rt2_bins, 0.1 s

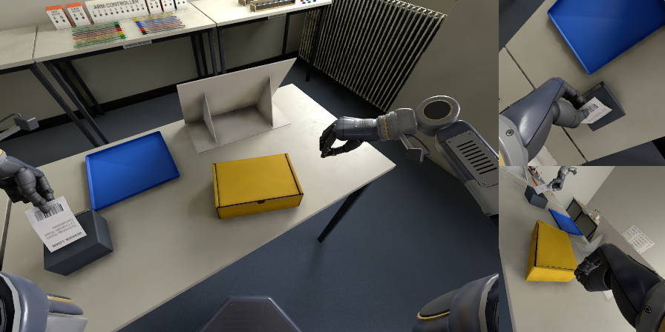R 498 -212 1022, 10 33 -94, 28 90 34, 0, tips 15 46 122, 22 51 126, 6 49 125, -12 51 121, -27 53 109. L 342 486 1001, -59 -38 -71, -60 -39 70, 0, tips 15 -40 123, 22 -50 125, 6 -49 125, -9 -41 57, -21 -41 51. Base. Head 0 52. Camera 108 1 1458, 62 0 -79, 0 -100 0

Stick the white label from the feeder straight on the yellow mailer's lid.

0 128 128 128 128 128 128 255 128 128 128 128 128 128 128 128 128 128 128 128 128 128 128 124 126 139 128 128 128 255 128 128 128 128 128 128 128 128 128 128 128 128 128 128 128 128 128 128 128 128
